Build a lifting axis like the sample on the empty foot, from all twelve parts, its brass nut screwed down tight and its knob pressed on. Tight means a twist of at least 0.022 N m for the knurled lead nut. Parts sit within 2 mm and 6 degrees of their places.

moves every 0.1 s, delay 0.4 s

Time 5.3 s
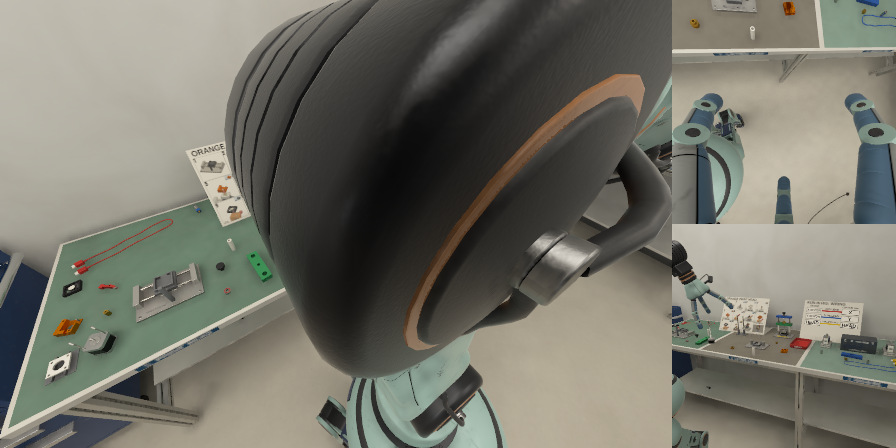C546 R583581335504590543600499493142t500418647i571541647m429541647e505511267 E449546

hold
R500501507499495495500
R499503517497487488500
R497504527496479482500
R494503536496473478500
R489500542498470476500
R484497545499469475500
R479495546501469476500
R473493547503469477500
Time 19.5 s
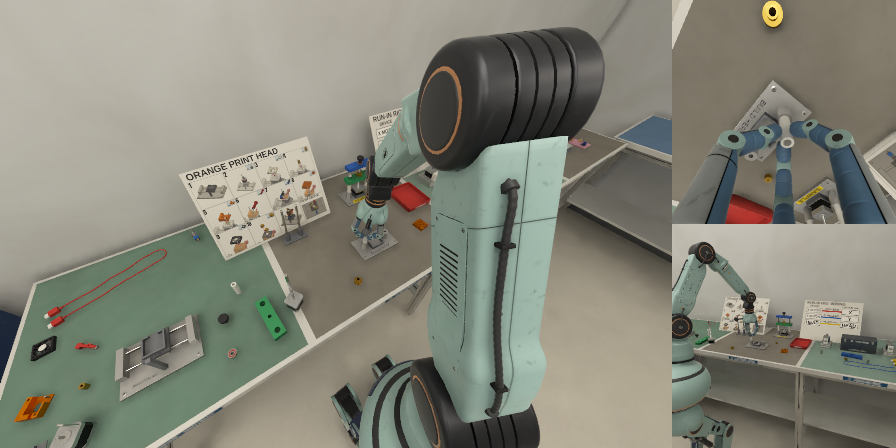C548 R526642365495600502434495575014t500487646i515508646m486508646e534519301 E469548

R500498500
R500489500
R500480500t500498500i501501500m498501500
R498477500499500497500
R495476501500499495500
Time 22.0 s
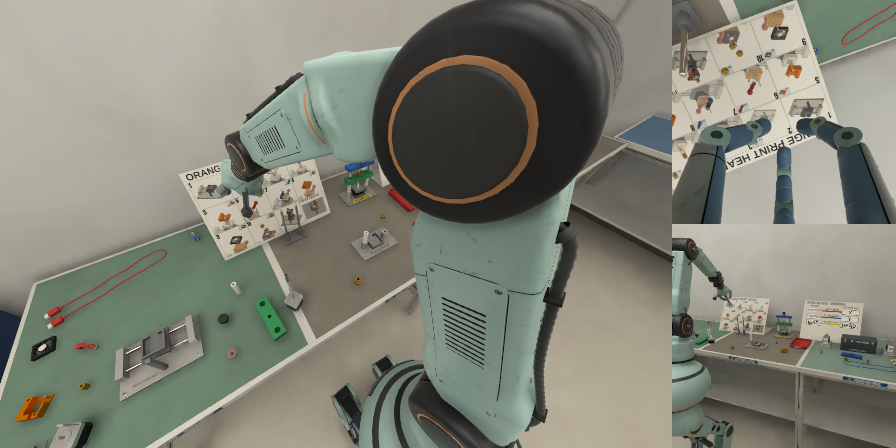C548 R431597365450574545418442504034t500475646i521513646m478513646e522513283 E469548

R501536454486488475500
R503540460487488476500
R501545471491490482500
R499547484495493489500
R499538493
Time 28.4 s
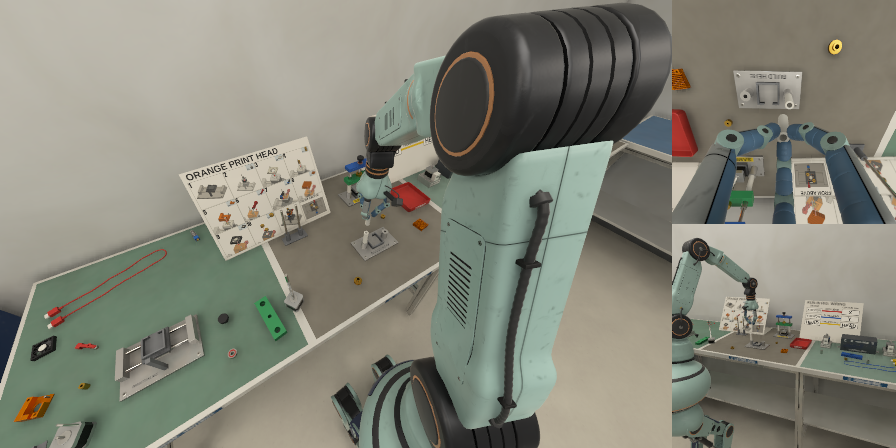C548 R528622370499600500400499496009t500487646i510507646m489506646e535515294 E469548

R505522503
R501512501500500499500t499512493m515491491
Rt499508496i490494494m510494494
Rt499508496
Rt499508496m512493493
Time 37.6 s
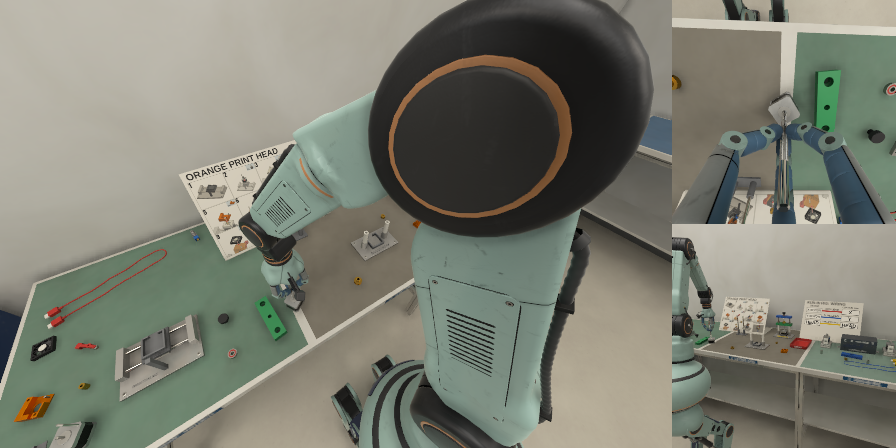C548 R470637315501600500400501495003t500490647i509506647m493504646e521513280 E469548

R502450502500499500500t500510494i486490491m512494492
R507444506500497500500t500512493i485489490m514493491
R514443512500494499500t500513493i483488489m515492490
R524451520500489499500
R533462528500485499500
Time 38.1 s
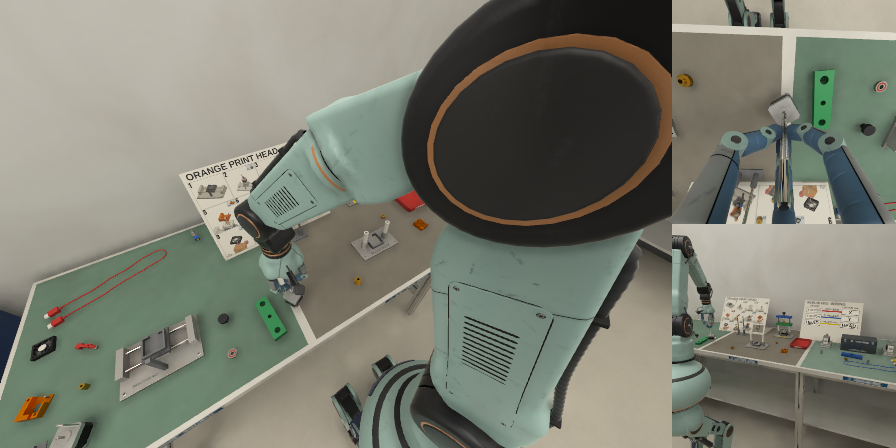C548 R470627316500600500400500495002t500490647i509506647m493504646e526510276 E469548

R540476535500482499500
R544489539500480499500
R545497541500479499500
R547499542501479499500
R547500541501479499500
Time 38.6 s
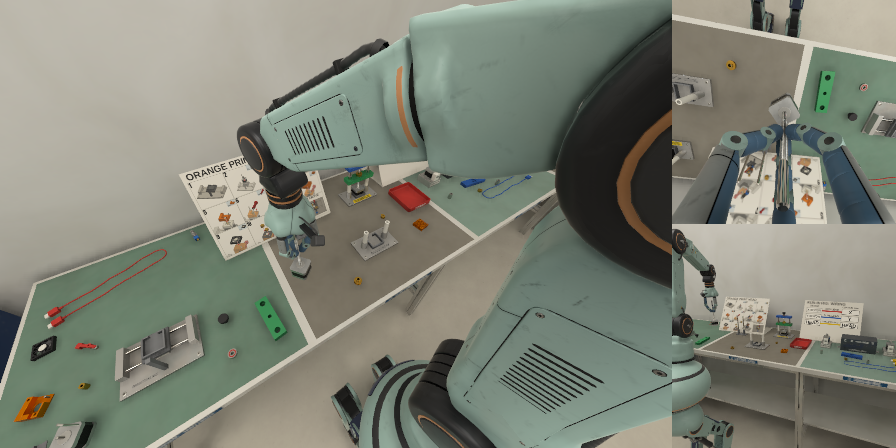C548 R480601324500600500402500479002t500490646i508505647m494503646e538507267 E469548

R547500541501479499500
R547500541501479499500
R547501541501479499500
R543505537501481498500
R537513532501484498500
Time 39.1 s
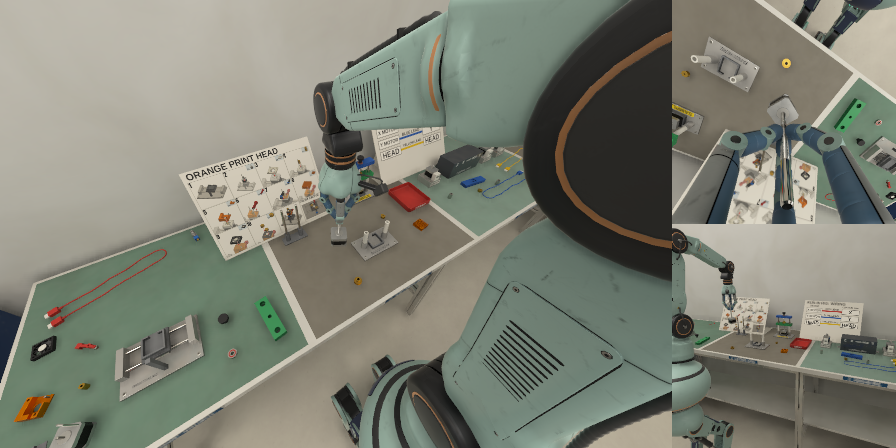C548 R507598347499600500419499441002t500490646i508505647m494503646e537508271 E469548

R529530525501487499500
R522545520501490499500
R513551512500494499500
R507550507
R504540502501499500500
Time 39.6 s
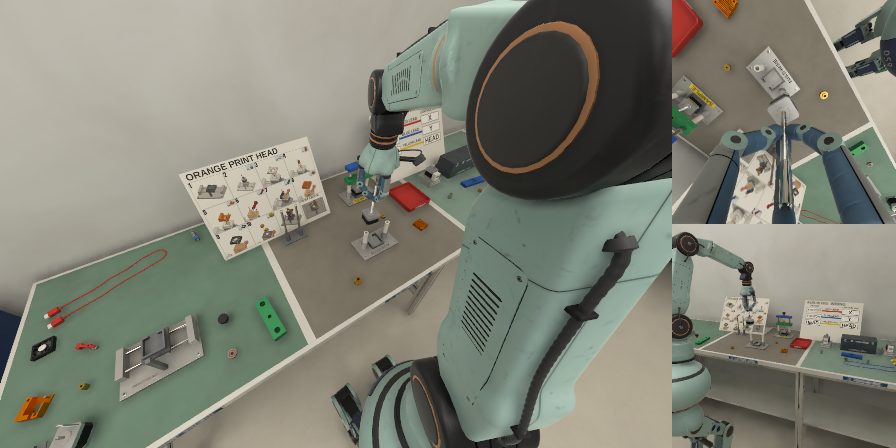C548 R527600365500600500442500419002t500490646i508505647m494503646e536511283 E469548

R502526500
R500511500i484488489
R500503500
hold
hold
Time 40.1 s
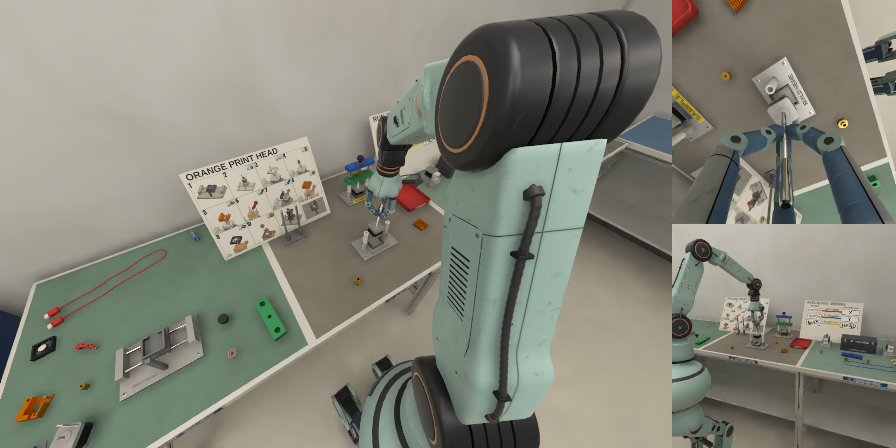C548 R534626371500600500451500413002t500490646i508505647m494503646e537517297 E469548

hold
hold
hold
hold
hold
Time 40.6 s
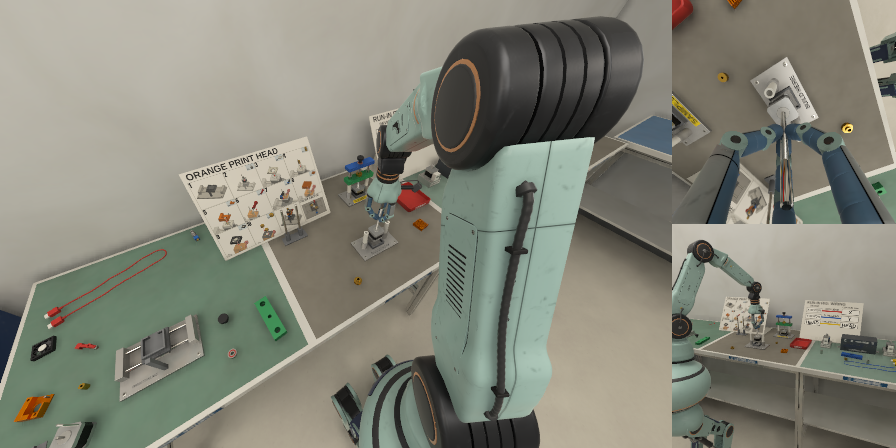C548 R534628371500600500451500413002t500490646i508505647m494503646e537517298 E469548

hold
R499501499
R499503499
R500505499500501500500
R500505498
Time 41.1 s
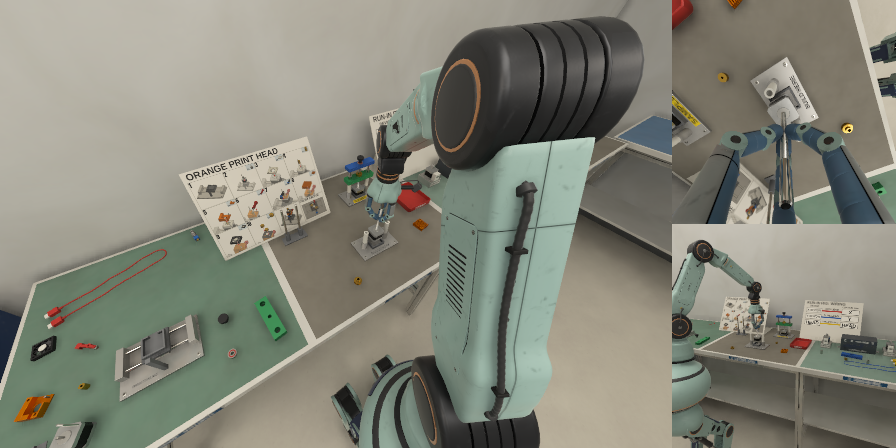C548 R534628371500600500451500413002t500490646i508505647m494503646e537517298 E469548

R500504498500501500500
R500504499500501500500
R500505499500501500500
R500505499i485487489
R501503500500500501500
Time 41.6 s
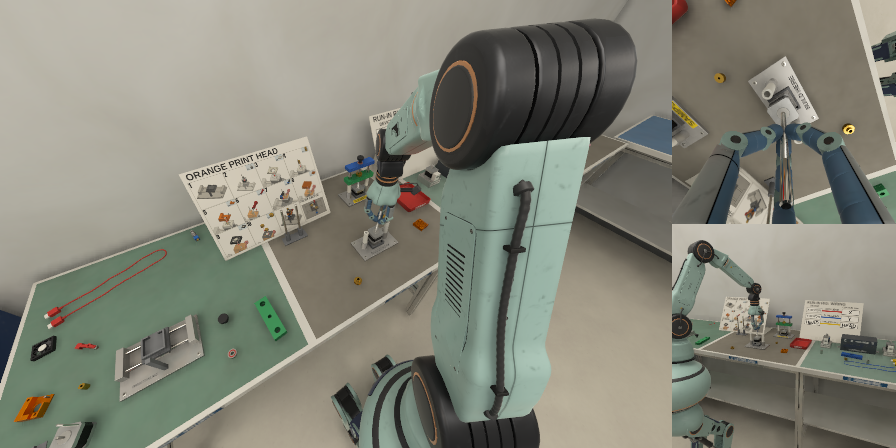C548 R534630371500600500450500413002t500490646i508505647m494503646e537517299 E469548

R503501501500500503500
R504499501500500504500
R505498500500500504500
R505498499500500503500
R504497499
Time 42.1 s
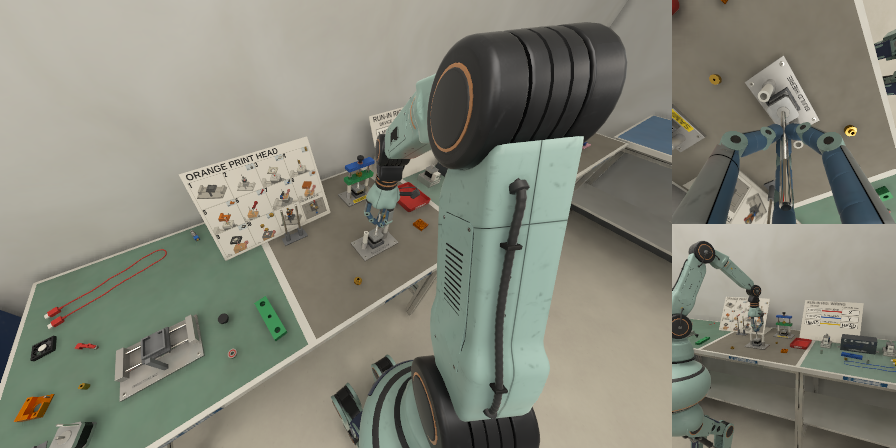C548 R534632370500600500449500414002t500490646i509504647m494503646e537518300 E469548

R504498499
R504499499t500514492m514493491
R502502499
R499503500500500499500
R499502500
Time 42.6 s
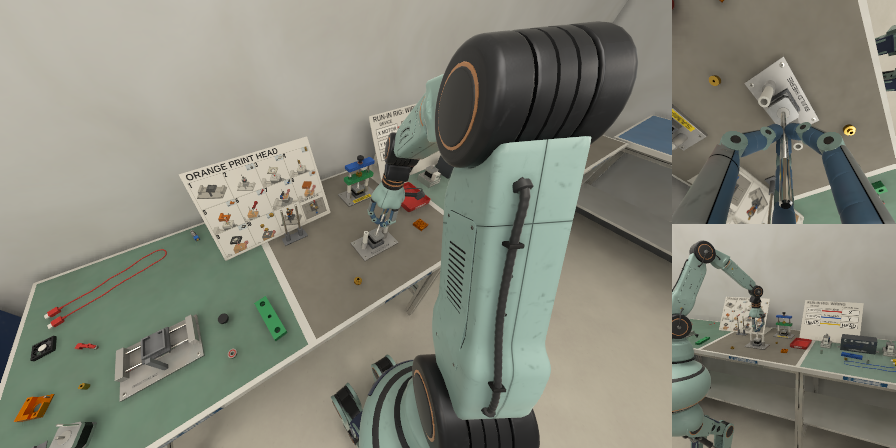C548 R536632370494600500449497414002t500490646i509504647m494503646e538518300 E469548

hold
hold
hold
R496501501500500498500
R492503503500500497500
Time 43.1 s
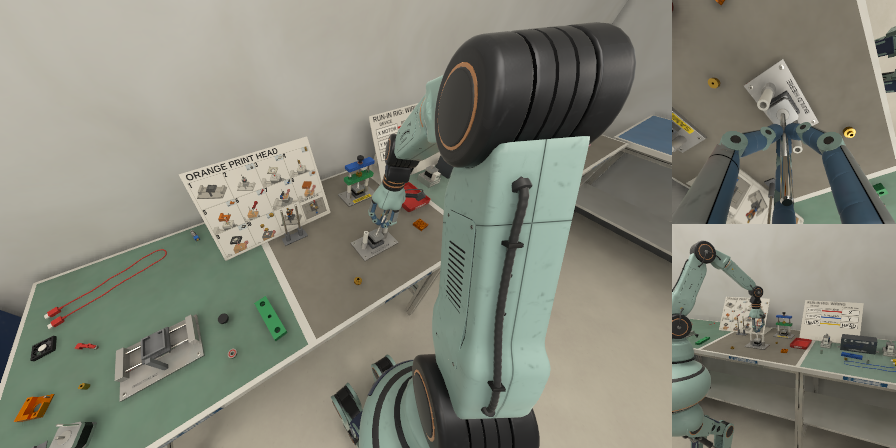C548 R537633370495600500449497414002t500490646i509504647m494503646e538518300 E469548

R491504503501500496500
R493503502501500496500
R495501501
hold
hold
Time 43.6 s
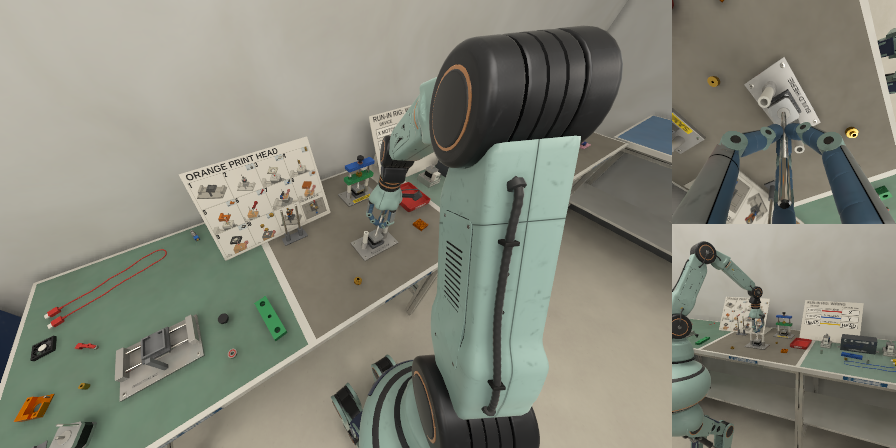C548 R535634371498600500449499414002t500490646i509504647m494503646e537519301 E469548

hold
R500501500t500507497i491494495m507496496
R500502500t500501500i499500500m501500500
Rt500498500i502501500m498501500
Rt500496500i504502500m496502500
R500501500t500489500i509505499m489506500
Ri510505499m489506500
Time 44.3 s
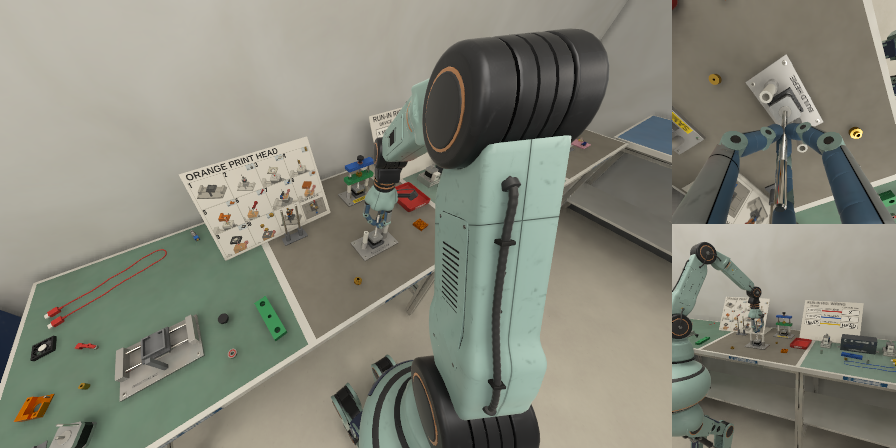C548 R534635371500600501449501414002t500490646i509505647m494504646e536519302 E469548

Rt500494500i507504499m492505500
Ri502502500
R500499500i499500500m499501501
R500490500
R500479500
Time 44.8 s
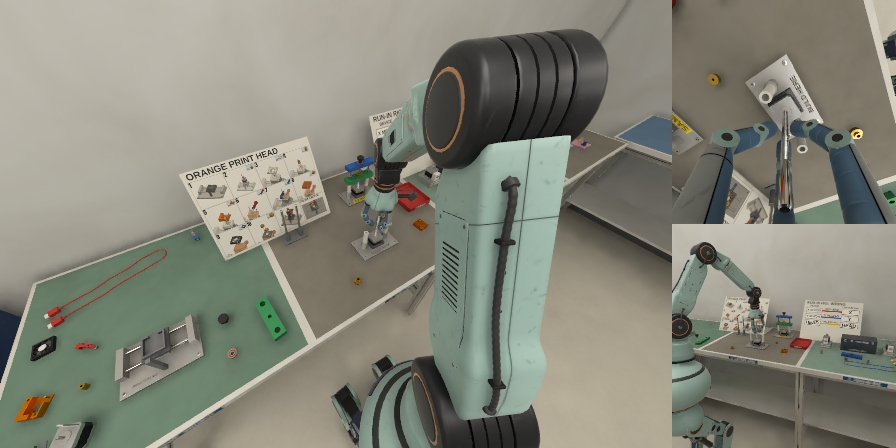C548 R534635371500600501449501414024t500479647i518510647m484509646e536519302 E469548

R500465500
R500456499
R498456498499500500500
R493464497500501501500t500495500i505503500m495503500
R481475498505503501500t500483500i515509500m485509500
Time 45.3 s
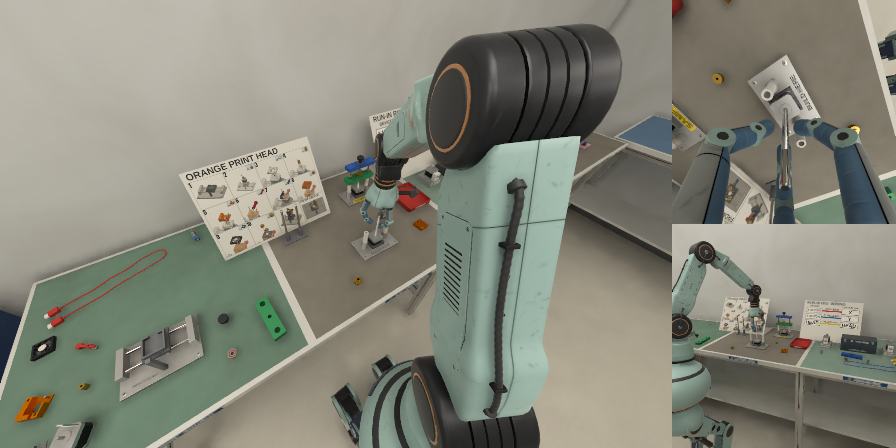C548 R534631371500600501449501414026t500479647i518511646m482511647e536518299 E469548

R468483502512504501500t500476500i521512500m479512500
R457490510519504504500
R450493518524504508500
R445491520525504512500
R439487517525503515500
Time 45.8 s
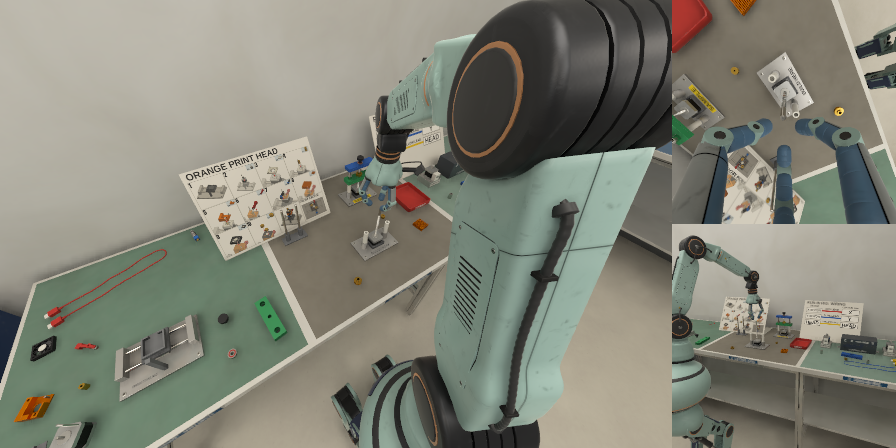C548 R528610371500600506446505416045t500469647i526515647m474515647e536512286 E469548

R435485509522502518500
R432484499518501520500
R433489486511500520500
R435496474504499519500
R442506462495499514500
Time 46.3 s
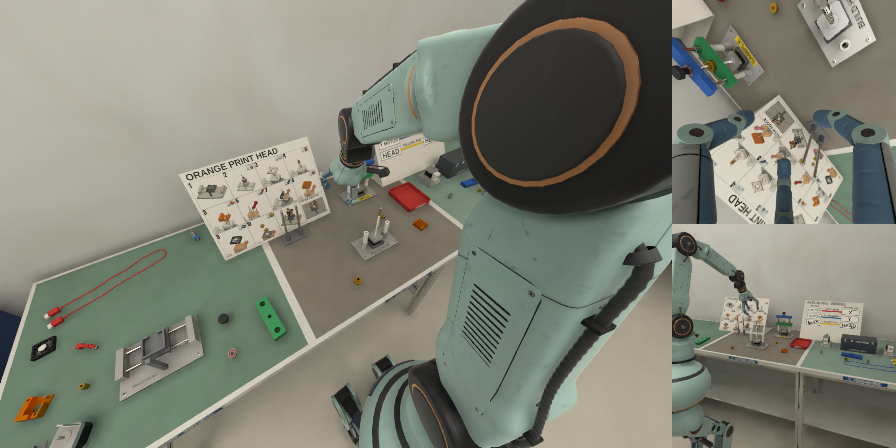C548 R502605380487589544438527426075t500454647i539523646m461523647e534510278 E469548

R450515452488499509500
R459523445483499504500
R469529440480499500500
R478531438479500496500
R485531436478500492500
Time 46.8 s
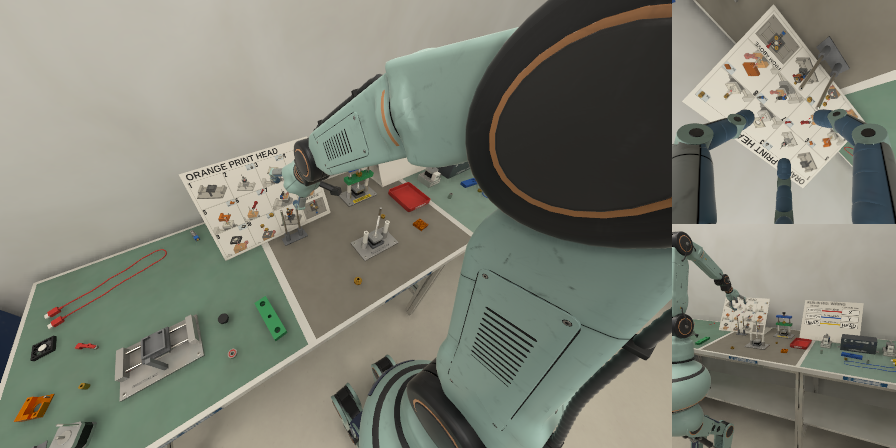C548 R465601369461575554430514430075t500454647i540523646m460523647e533509274 E469548

R493530435478501487500
R499529435478502484500
R502530437481503482500
R503532443485504481500
R500537456490504484500
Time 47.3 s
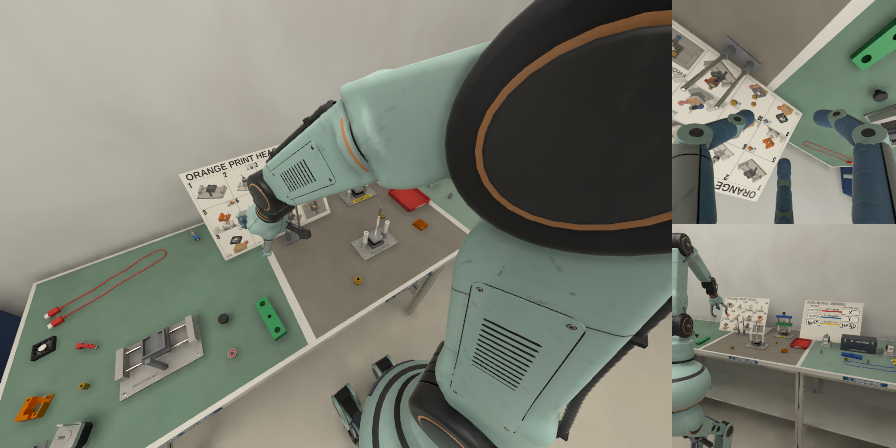C548 R452615339465589528429494430076t500454647i540523646m460523647e529510275 E469548

R497538471494503489500
R497532485
R498522494
R500511498499500500500
R500504499
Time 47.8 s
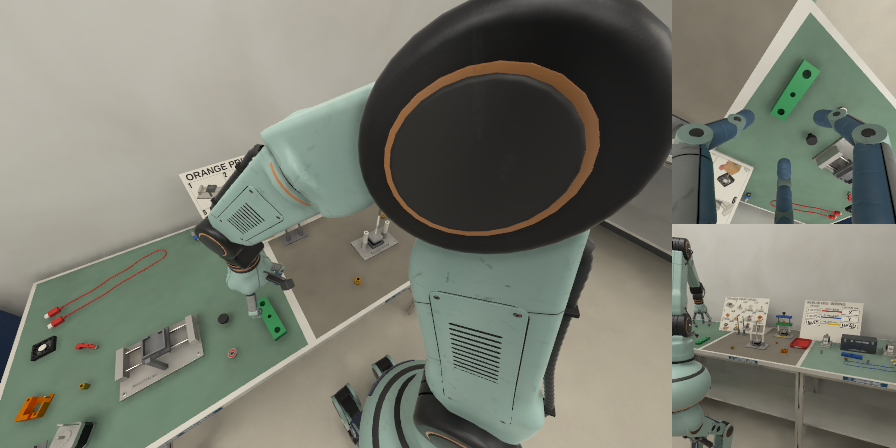C548 R453634306497600502422499437076t500454647i540523646m460523647e513515279 E469548

hold
hold
hold
hold
hold
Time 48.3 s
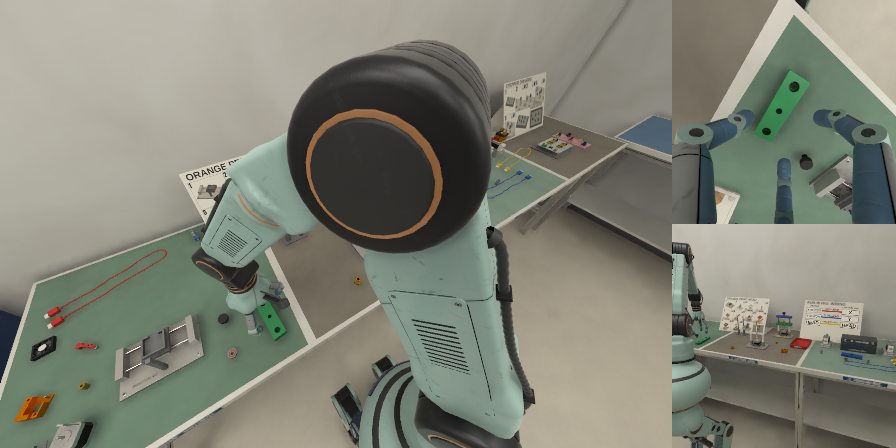C548 R452642303500600500422500438076t500454647i540523646m460523647e509517281 E469548

R500508500
R500518500501501500500
R500527501
R500530501
R501526500
R501519499t500505500i496498500m504497500
R500511499
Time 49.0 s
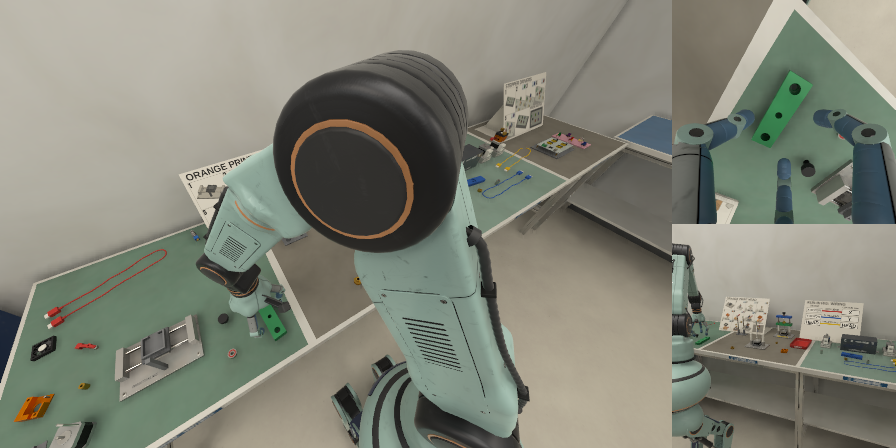C548 R452648303500600500421500439076t500454647i540523646m460523647e507519282 E469548

Rt500505500i496498500m505497500
Rt500505500i496498500m505497500
Rt500505500i496497500m505497500
Rt500506500i496497500m505497500
Rt500506500i496497500m505497500
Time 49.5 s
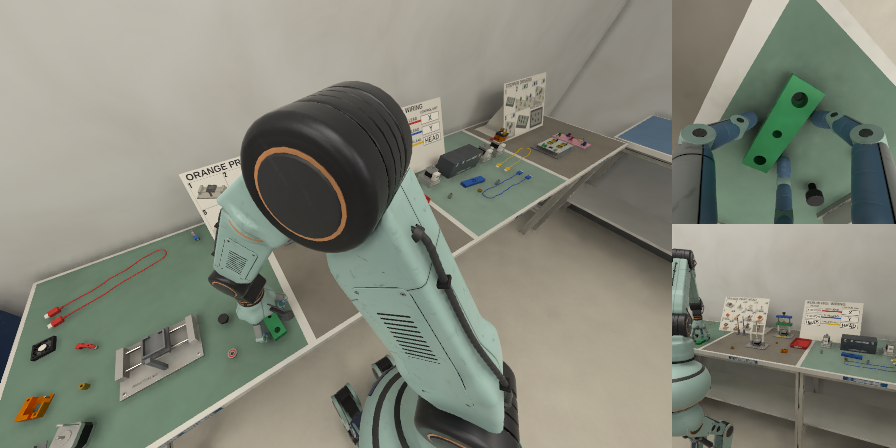C548 R452658303500600500421500439067t500459647i536521647m464521647e500524285 E469548

Rt500506500i496498500m505497500
Rt500506500i496498500m505497500
Rt500501499i496498500m501499499
Rt500500499i496497500
Ri495497500
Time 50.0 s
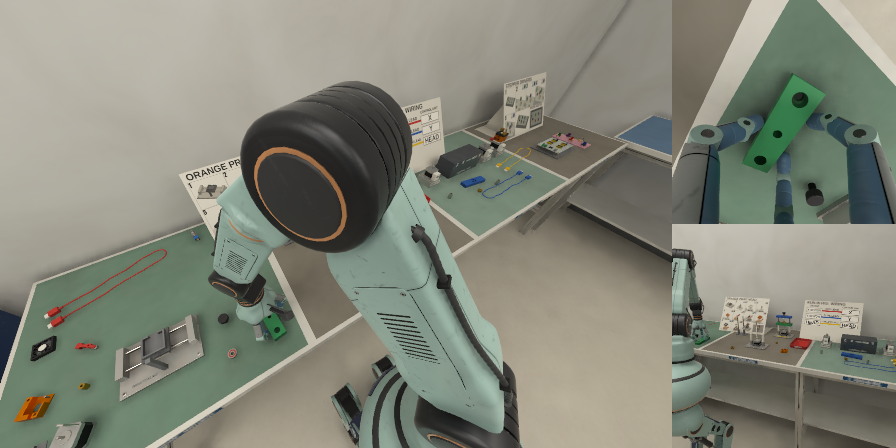C548 R452658303500600500421500439052t500467647i531517647m471517647e500524285 E469548

Ri495497500
Ri495497500
Rt500501500i495496499
Ri495496499
Rt500501500i494496499
Rm500501500
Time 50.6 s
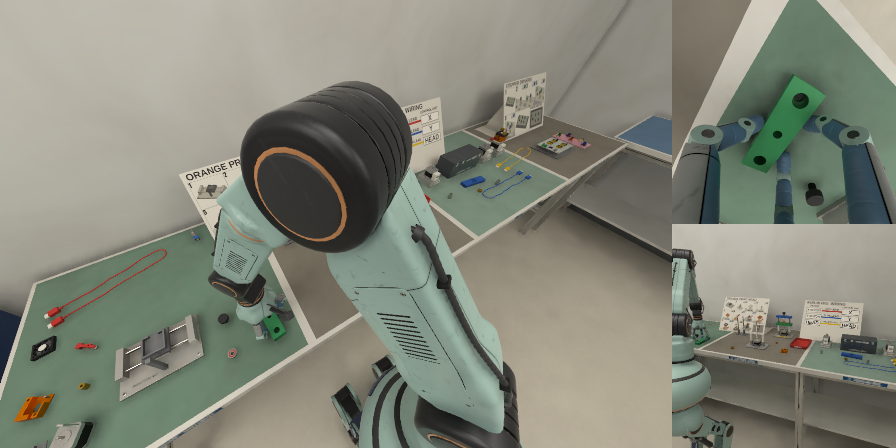C548 R452658303500600500421500439049t500466647i526516647m472516646e500524285 E469548

Ri495496499
Rt500509497i491493495m509495497
Rt500518494i481487489m519489492
Rt500524491i474483483m526485487
Ri477483485m519488490
Rt500526490i485483490m511488494
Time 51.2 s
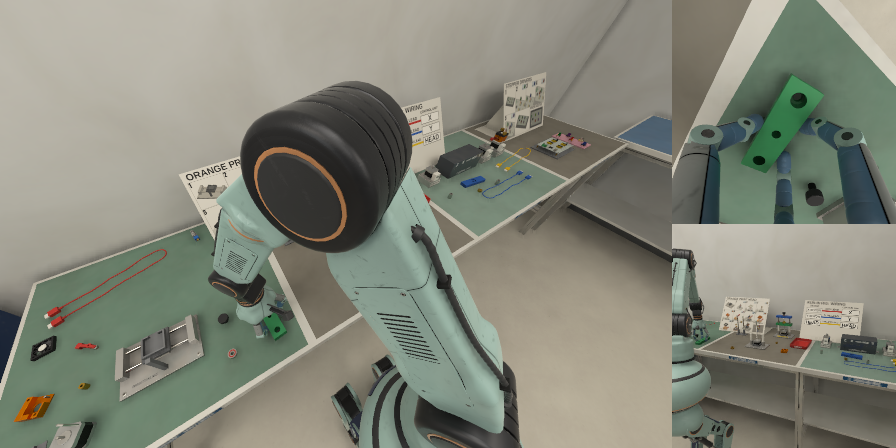C548 R452658303500600500421500439046t500465647i522514647m472516646e500524285 E469548

Rt500525490i495482494m504488497
Ri498481495m503487497
hold
R500499500i498480494m502486496
R500490500
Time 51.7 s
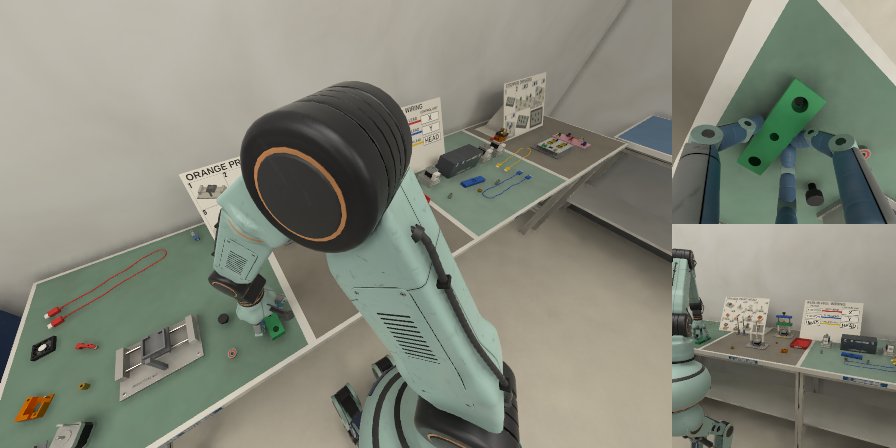C548 R452658303500600500421500439027t500467646i505513641m489512640e500524285 E469548

R500478500i499479494m500486497
R501464501
R502453502500501500500i500479495m499486497
R505447505500504500500i501478495m498486497
R509445509500506500500
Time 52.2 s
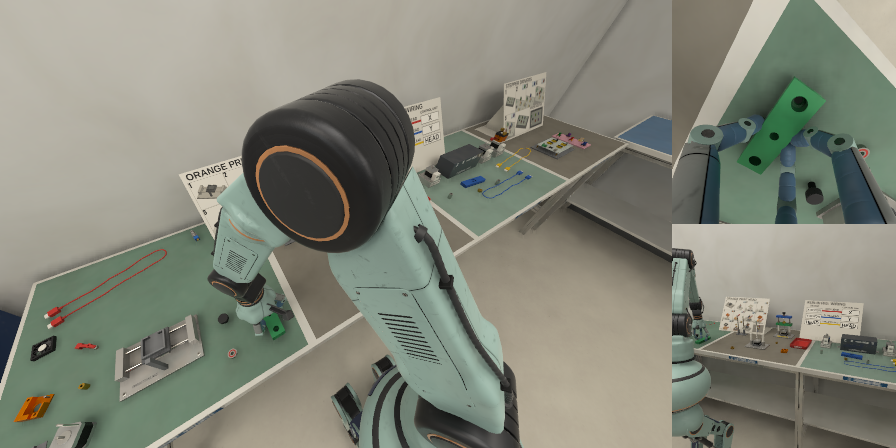C548 R452656303500600500421500439026t500466646i506512642m489512641e501523285 E469548

R516446515500509499500i502478494m497486497
R522451521500513499500
R528457528500517500500i502479495m496485498
R533466533499520500500
R536474537499523499500
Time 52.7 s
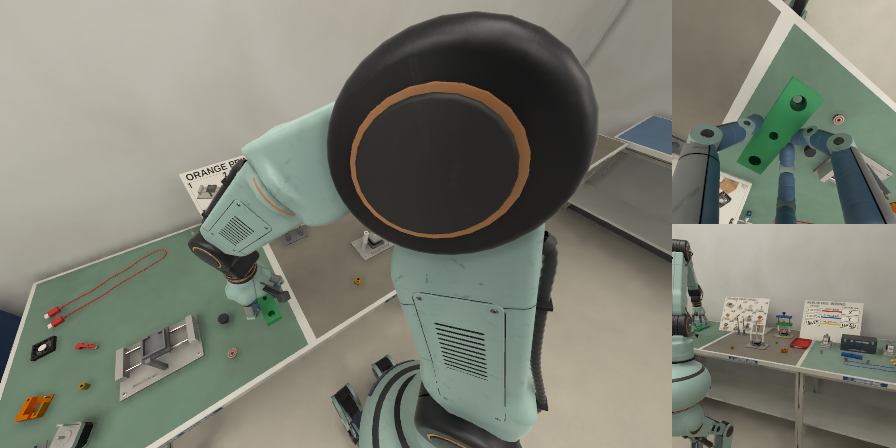C548 R455629306499600501417500444026t500465647i507511642m489511642e521512276 E469548

R539480540500525499500
R540487542501526499500
R542492543501526499500
R542497542500526499500t500528489i503480495m496485497
R542499542500526499500
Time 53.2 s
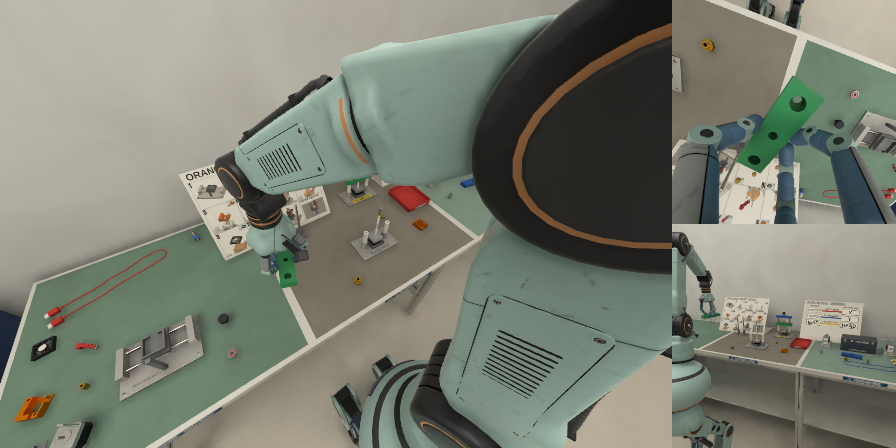C548 R470610320499600500404499472027t500465647i507511642m488510642e532508272 E469548

R542500543500527499500
R543501543501527499500
R543501543501526499500
R543501543500526499500
R543502544500527499500
